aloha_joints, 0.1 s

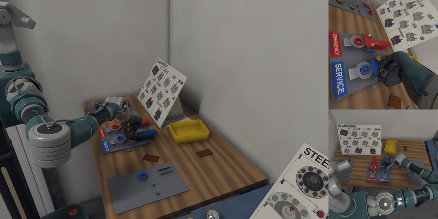R joints 113 90 -121 129 80 -47 7, 414 -255 940, -1 -1 -100, 83 56 -1, 22, tips 14 28 124, 24 65 125, 7 65 125, -10 41 62, -22 40 56. Torso joints 680. Base. Camera 51 -1087 1530, 49 74 -46, 83 -56 -1
[1.969, 1.577, -2.120, 2.255, 1.389, -0.827, 0.125, 0.23, 0.014, 0.028, 0.124, 0.024, 0.065, 0.125, 0.007, 0.065, 0.125, -0.010, 0.041, 0.062, -0.022, 0.040, 0.056, 0.680, 0.000, 0.000, 0.000]

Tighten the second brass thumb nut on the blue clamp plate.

[1.944, 1.522, -2.090, 2.114, 1.796, -0.859, -0.501, 0.23, 0.015, 0.028, 0.124, 0.024, 0.065, 0.125, 0.007, 0.065, 0.125, -0.010, 0.041, 0.064, -0.022, 0.041, 0.057, 0.680, 0.000, 0.000, 0.000]
